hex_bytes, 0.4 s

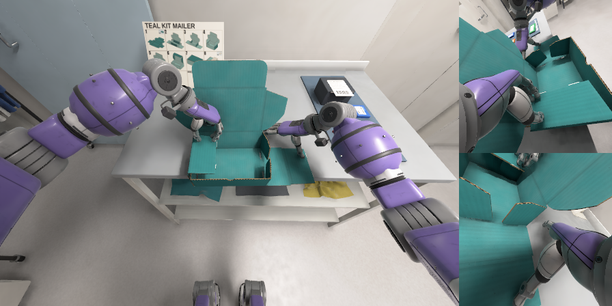R 204 505 389, 3 100 -2, -81 4 58, 96, tips 21 -30 114, 27 143 97, 5 154 101, -17 145 97. L -75 411 355, -15 99 -7, -94 -16 -30, 31, tips 15 -24 124, 24 -70 125, 6 -70 125, -10 -40 66. Base. Head 0 54. Camera 1326, 0 81 58, 100 0 0

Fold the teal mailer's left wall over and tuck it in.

7FD7FF8058008008000008267ED7F48008008008008008008008008007F67FC7FE80E7E1804AAC80080080080080080080E7F97F9800800800800800800800800
